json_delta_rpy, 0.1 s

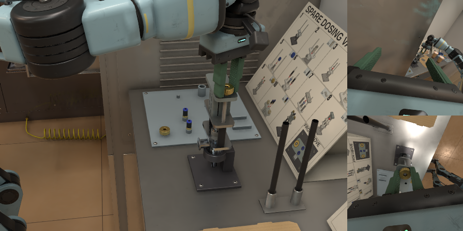R 554 -457 241, -1 1 -100, -97 -23 1, 25. L 332 211 547, 70 -70 -14, -70 -71 7, 110. Base. Camera 210 -1063 646, 30 77 -56, 93 -35 2

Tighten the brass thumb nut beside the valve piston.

{"right": {"position": {"x": 0.2, "y": 0.1, "z": -0.1}, "rotation": {"roll": 0.0, "pitch": -0.5, "yaw": -12.0}, "grip": 0.00}}
